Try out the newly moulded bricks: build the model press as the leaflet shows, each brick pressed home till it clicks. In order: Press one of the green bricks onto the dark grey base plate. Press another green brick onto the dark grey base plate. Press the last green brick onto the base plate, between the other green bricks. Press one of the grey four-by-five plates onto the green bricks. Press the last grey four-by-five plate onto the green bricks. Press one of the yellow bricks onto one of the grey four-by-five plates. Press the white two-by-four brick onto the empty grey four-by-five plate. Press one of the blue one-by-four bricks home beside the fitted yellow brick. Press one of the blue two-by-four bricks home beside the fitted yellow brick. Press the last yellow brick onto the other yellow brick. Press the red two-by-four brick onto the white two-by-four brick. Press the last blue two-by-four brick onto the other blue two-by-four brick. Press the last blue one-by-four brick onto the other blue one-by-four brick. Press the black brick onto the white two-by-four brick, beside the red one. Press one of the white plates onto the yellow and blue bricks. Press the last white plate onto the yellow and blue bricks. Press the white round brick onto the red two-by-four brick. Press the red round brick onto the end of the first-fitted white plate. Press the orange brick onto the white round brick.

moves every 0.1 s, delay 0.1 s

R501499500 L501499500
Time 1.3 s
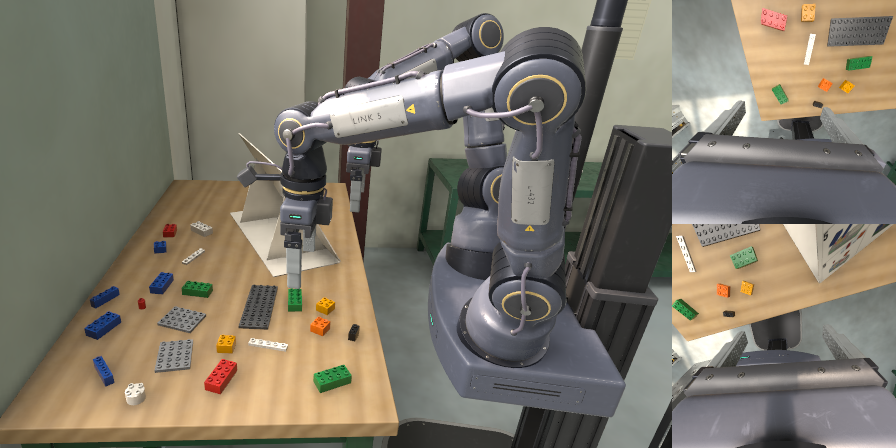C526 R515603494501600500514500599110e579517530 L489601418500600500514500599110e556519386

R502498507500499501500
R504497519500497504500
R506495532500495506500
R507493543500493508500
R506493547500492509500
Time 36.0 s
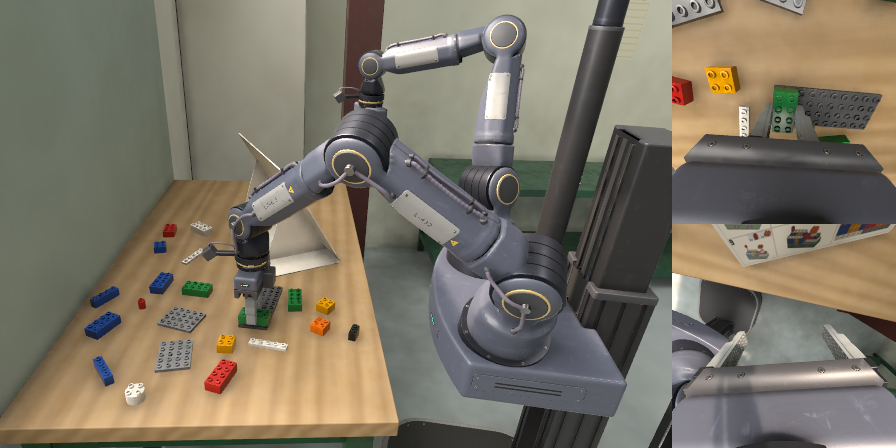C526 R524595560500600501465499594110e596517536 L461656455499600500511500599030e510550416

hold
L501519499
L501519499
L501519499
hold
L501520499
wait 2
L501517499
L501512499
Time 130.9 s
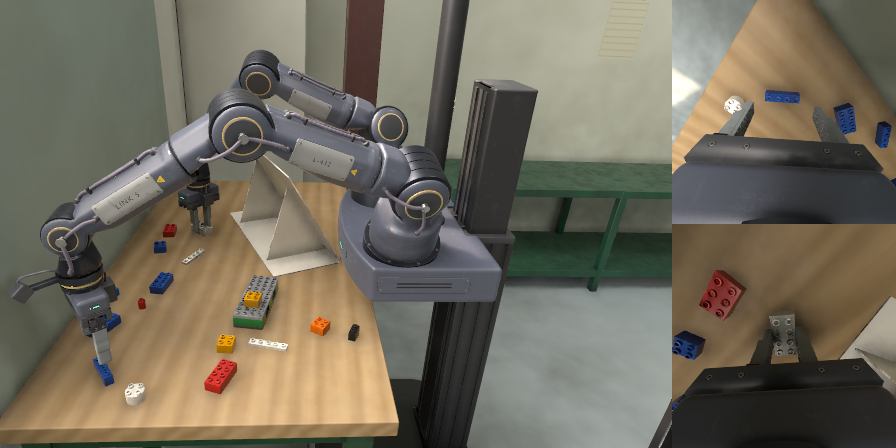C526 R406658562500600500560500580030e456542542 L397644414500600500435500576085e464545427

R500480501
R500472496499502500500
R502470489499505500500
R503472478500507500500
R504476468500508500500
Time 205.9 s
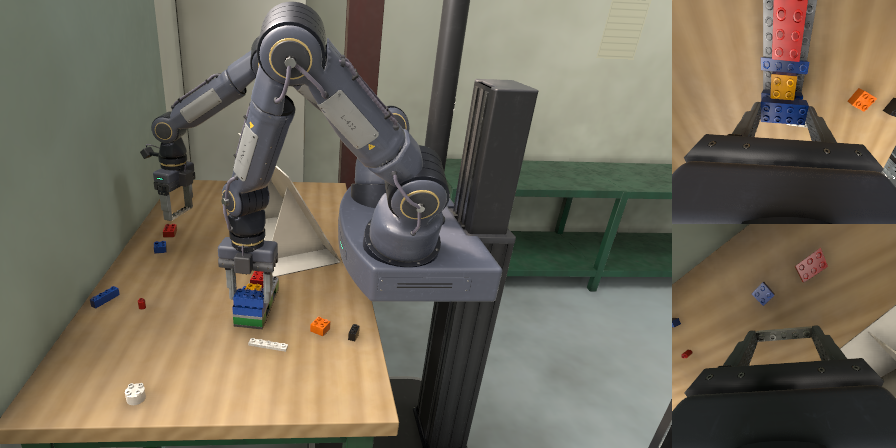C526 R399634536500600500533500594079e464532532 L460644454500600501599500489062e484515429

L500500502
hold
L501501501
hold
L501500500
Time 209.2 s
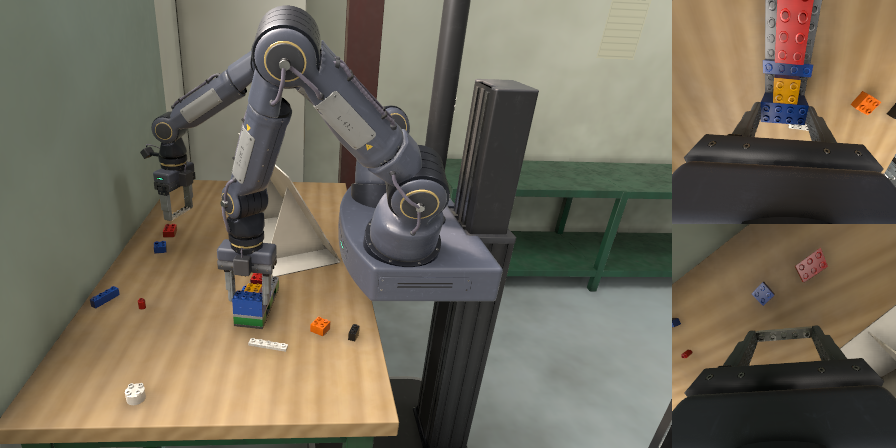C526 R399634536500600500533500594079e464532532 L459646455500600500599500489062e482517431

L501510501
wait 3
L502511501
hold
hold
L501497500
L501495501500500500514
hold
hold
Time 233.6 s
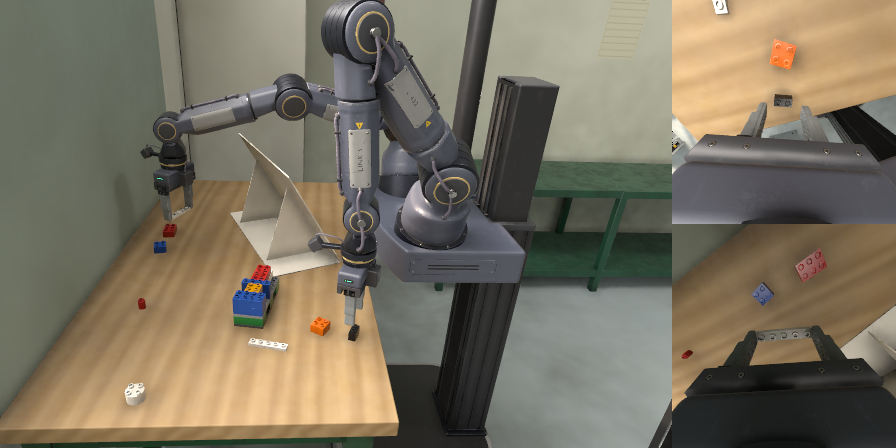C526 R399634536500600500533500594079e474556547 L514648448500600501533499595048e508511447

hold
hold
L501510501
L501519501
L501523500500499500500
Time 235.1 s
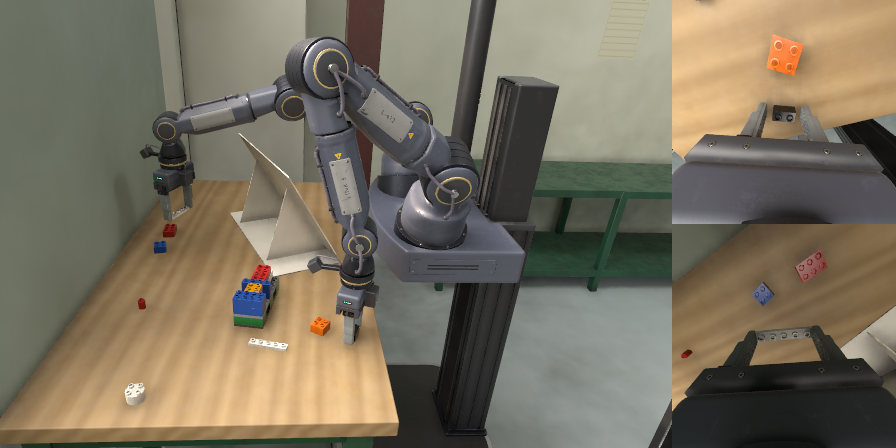C526 R398634537501600500533500594079e474556547 L514660448500600501532499595040e494526447

L501500501500500501460
L501500501
hold
hold
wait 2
L500491500
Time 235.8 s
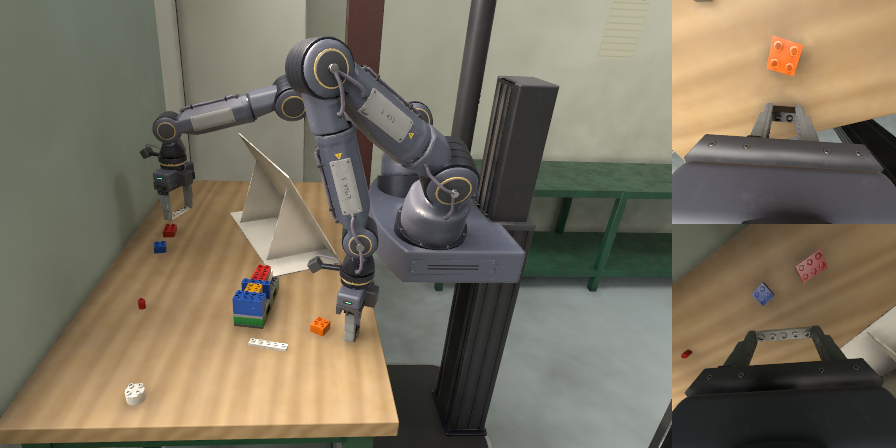C526 R398634537501600500533500594079e474556547 L514659448500600501532499595031e494526447

L499481501
L498476503499504500500
L496476505499509500500
L490478508500513499500
L486481511500515499500
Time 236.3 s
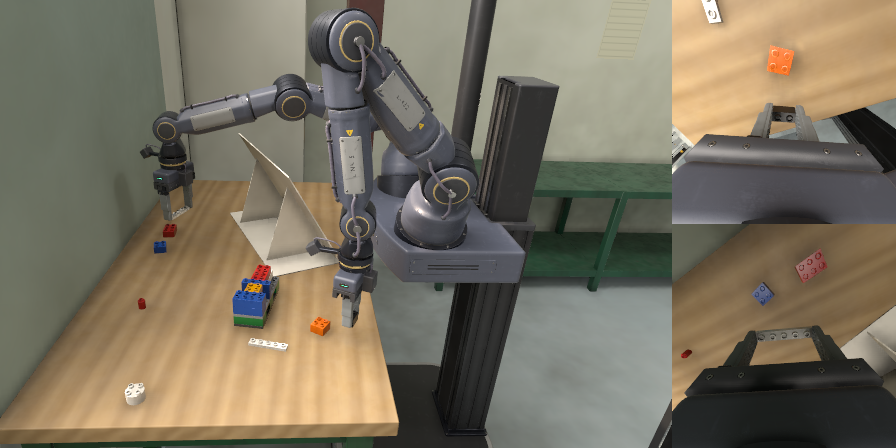C526 R398634537501600500533500594079e474556547 L512649449500600500542500591031e506512449

L482484514500516500500
L479486518500517500500
L477488520500517500500
L475490521500517500500
L474491522500517500500
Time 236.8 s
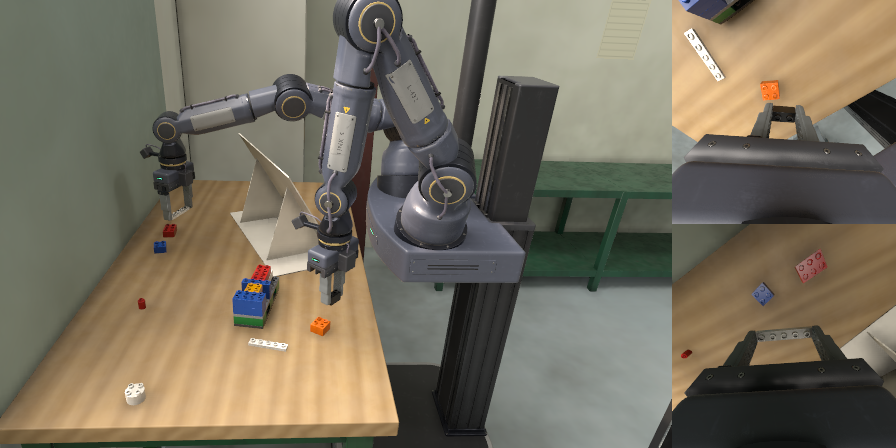C526 R398634537501600500533500594079e474556547 L502642457501600500565500576031e512507453

L474491523500516500500
L476494523500516500500
L476496523500517501500
L477498523500517501500
L477499525500516500500
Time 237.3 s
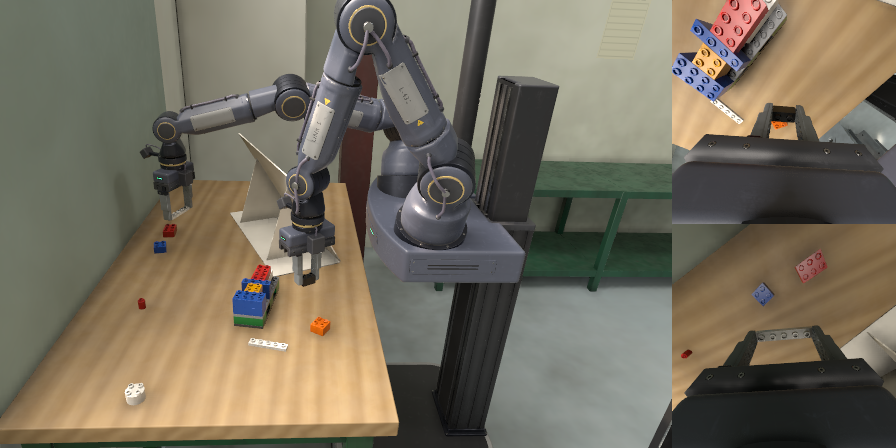C526 R398634537501600500533500594079e474556547 L488639468500600499585500553031e511507455

L475500527500516500500
L474501528501517500500
L473500527501517500500
L473498525500516500500
L475497524500516500500
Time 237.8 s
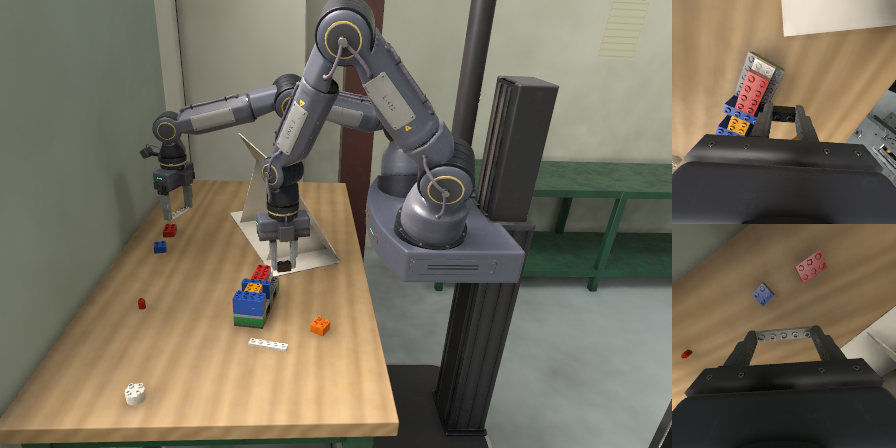C526 R398634537501600500533500594079e474556547 L474640481501600500597499526031e504511458

L478498523500517500500
L482498519501517500500
L486499516501516501500
L492502509500513501500
L497505504500510500500
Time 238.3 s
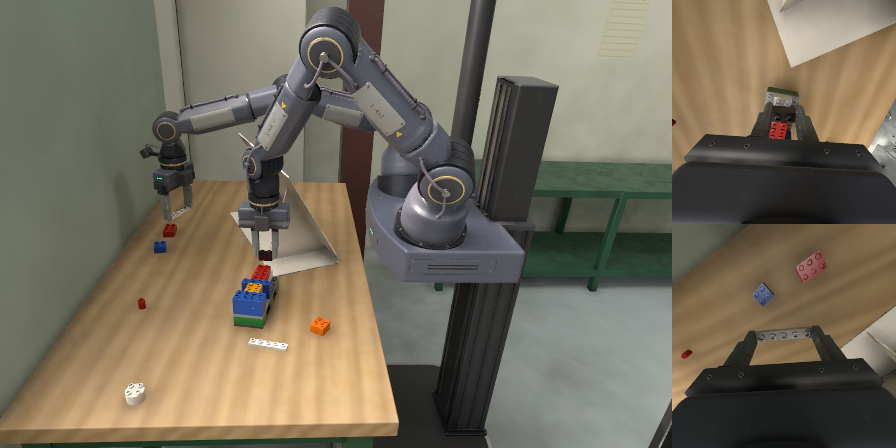C526 R398634537501600500533500594079e474556547 L463639491501600500600499496031e498517460

L499511500500506500500
L500516499
L500512500
hold
hold
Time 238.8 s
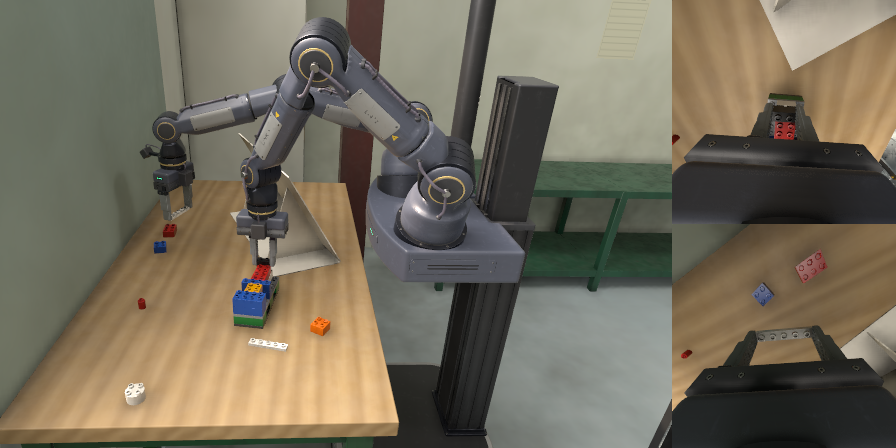C526 R398634537501600500533500594079e474556547 L462645491501600500599499489031e494521461

hold
L502499498
L503499497
L504499498
L503499499
L502499500
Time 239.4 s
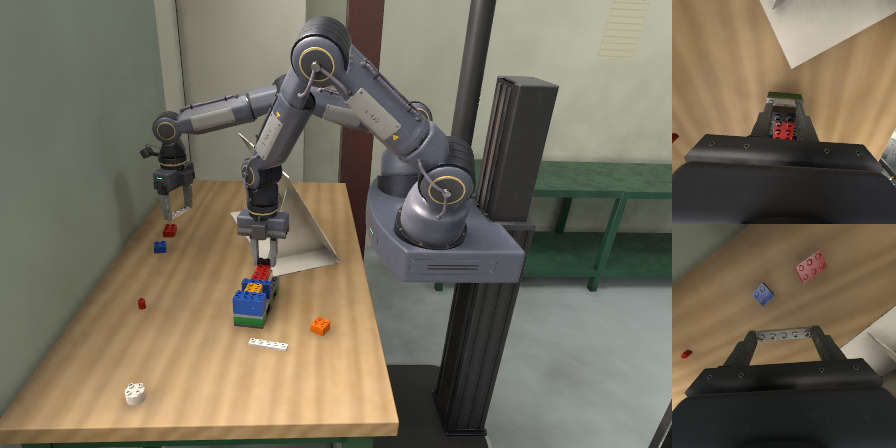C526 R398634537501600500533500594079e474556547 L463644490501600500599499489031e494520461

hold
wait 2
L502500500
hold
L501501500
hold
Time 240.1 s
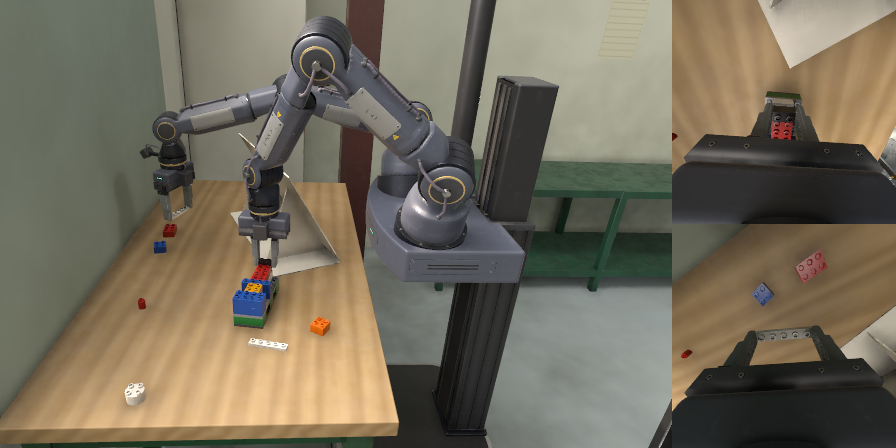C526 R398634537501600500533500594079e474556547 L464645490501600500599499489031e494520461

hold
L501500500
hold
L501501500
hold
hold
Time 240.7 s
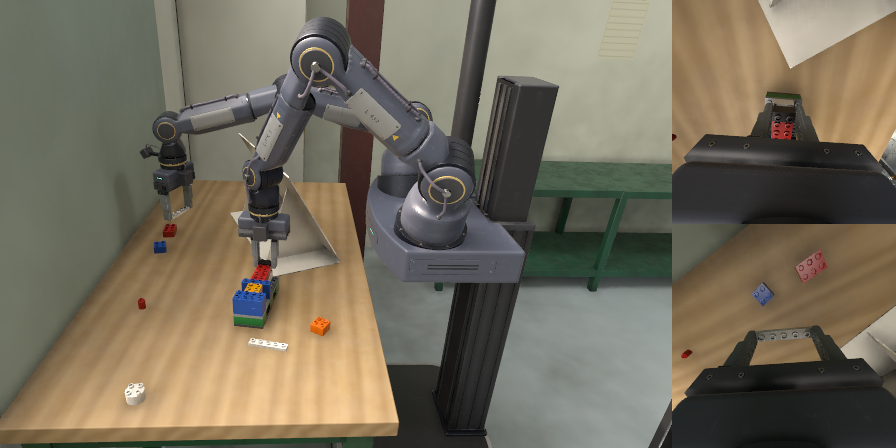C526 R398634537501600500533500594079e474556547 L464645490501600500599499489031e494521461

L501500501
L501501500
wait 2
L502500500
L502501500
hold
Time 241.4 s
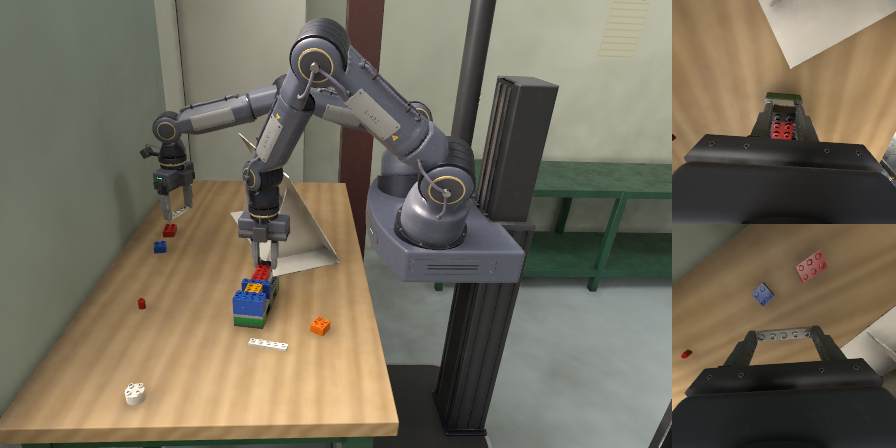C526 R398634537501600500533500594079e474556547 L464646490501600500599499489031e494521461

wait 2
L501502500
L501504500
L501505499
L501505499
L501505500
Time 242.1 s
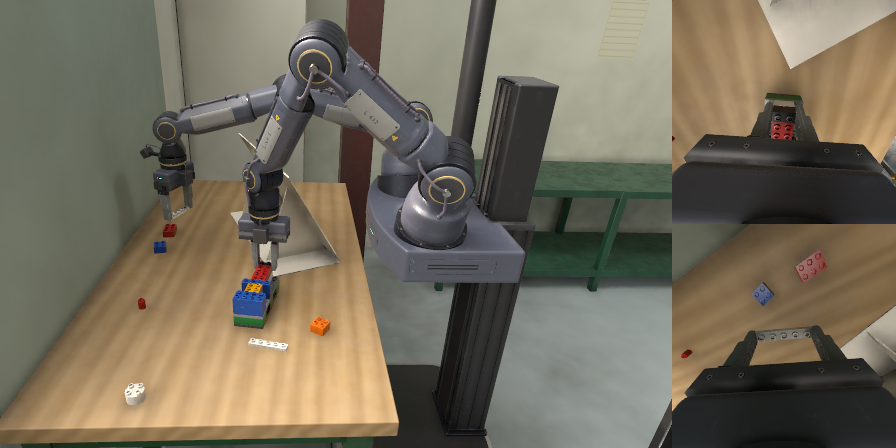C526 R398634537501600500533500594079e474556547 L464647490501600500599499489031e493522461

L501506500
hold
hold
L501507499
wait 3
L502506499
hold
hold
L501499500
L501498499500500500515
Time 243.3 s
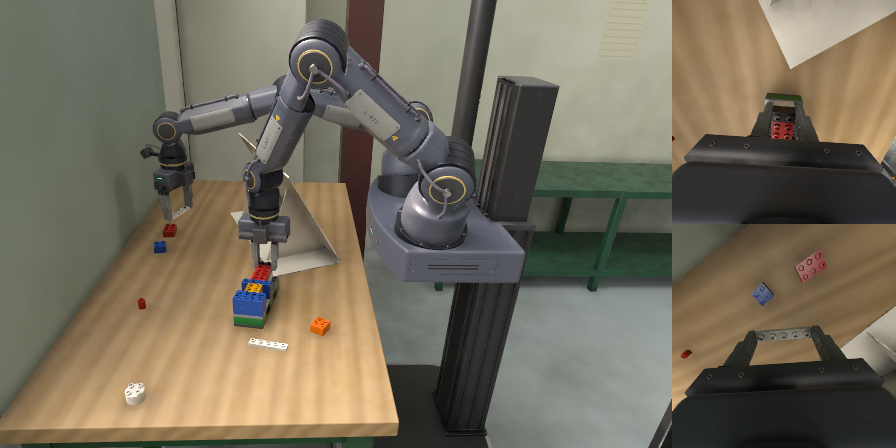C526 R398634537501600500533500594079e474556547 L464647490501600500599499489031e493522461

L501498500500500500513
L502499500
hold
L501498500
L501493500
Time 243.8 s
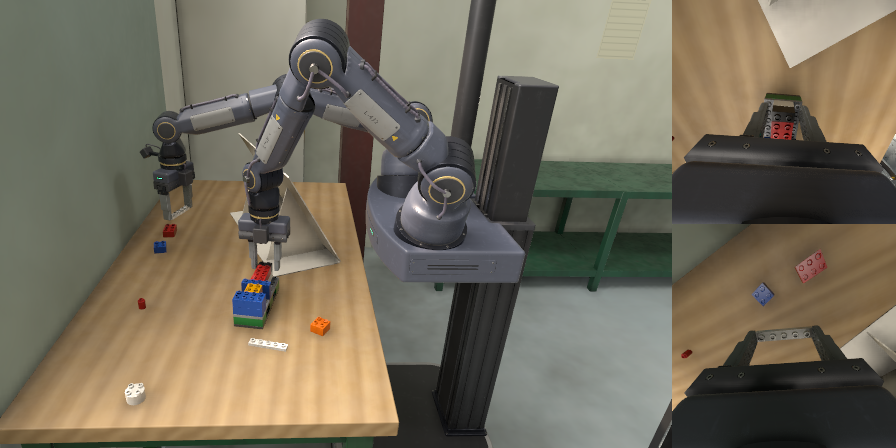C526 R398634537501600500533500594079e474556547 L464646489501600500599499489044e493521461

L502487500
L501482501
L501481502
L500487501
hold
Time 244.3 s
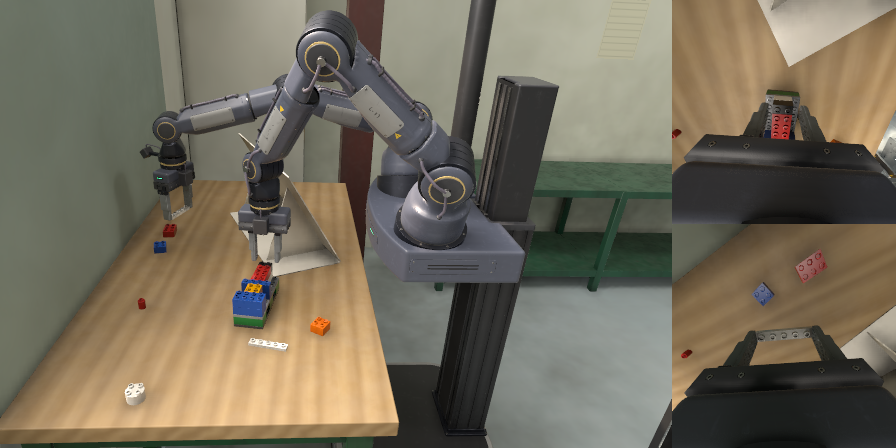C526 R398634537501600500533500594079e474556547 L464639490501600500599499489044e498517459

hold
hold
L502498490500501500505
L503498479500501500511
L503497467500501501500
